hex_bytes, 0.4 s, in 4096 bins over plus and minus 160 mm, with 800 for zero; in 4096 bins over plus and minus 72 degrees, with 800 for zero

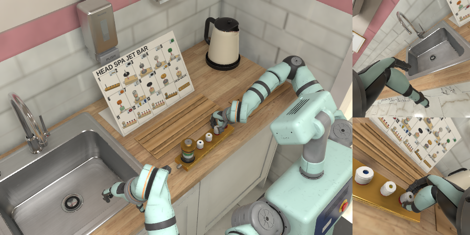R 157 1062 926, 0 100 -1, -50 1 87, 23, tips 12 22 104, 21 57 106, 6 58 105. L -148 846 470, -1 100 0, 93 1 -38, 81, tips 13 10 103, 18 -89 104, 3 -90 105. Base. Camera 1118, -1 73 68, 100 1 0

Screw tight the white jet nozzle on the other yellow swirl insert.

7FB7FE7FC80A7FB2D99617FD7CE8017F38378027F883A8037FF8027FF800800800000800800800800800800800800800800800800
